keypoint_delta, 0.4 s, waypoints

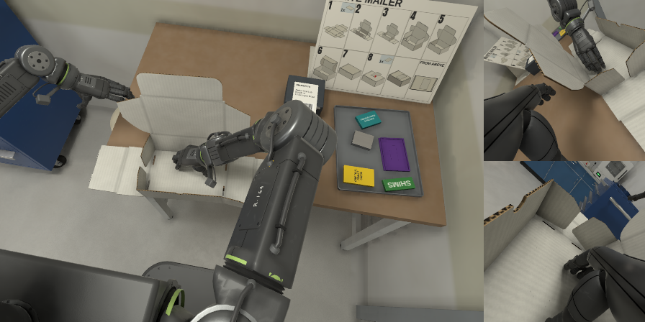R -140 839 353, -3 100 1, -96 -3 29, 81, tips 13 -8 103, 17 86 105, 3 88 105, -11 87 102, -24 85 87. L -370 713 490, 0 100 0, -100 0 -6, 81, tips 13 31 89, 18 -110 90, 4 -110 91, -11 -111 88, -25 -103 72. Base. Camera 1652, 1 91 42, 100 -1 0

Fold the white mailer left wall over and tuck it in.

R501509501489499503514501497t500504501i500500500m499488501r500500500l500501500 L500501491501500499501499499t500500500i500500500m500500500r500500500l500498498 B500500500
